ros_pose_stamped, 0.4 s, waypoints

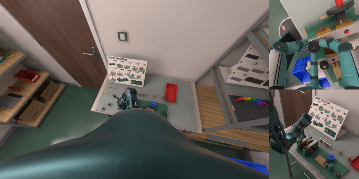R 356 112 125, 0 0 -100, 49 -87 0, 28, tips 0 -23 151, 19 11 151, -20 11 152. Base. Camera 97 5 912, 50 3 -87, 7 -100 0
pose: {position: {x: 0.3559, y: 0.1118, z: 0.1246}, orientation: {x: 0.968, y: 0.251, z: 0.000, w: 0.000}}
gripper: {position: 0.0282}
thumb: {thumb_x: 0.0000, thumb_y: -0.0227, thumb_z: 0.1508}
index: {index_x: 0.0187, index_y: 0.0108, index_z: 0.1514}
middle: {middle_x: -0.0198, middle_y: 0.0114, middle_z: 0.1517}
base: {forward: 0.0000, left: 0.0000, turn_left: 0.000}

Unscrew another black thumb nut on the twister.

pose: {position: {x: 0.3559, y: 0.1116, z: 0.1248}, orientation: {x: 0.993, y: 0.117, z: -0.001, w: 0.000}}
gripper: {position: 0.0304}
thumb: {thumb_x: 0.0000, thumb_y: -0.0228, thumb_z: 0.1506}
index: {index_x: 0.0190, index_y: 0.0114, index_z: 0.1509}
middle: {middle_x: -0.0209, middle_y: 0.0119, middle_z: 0.1515}
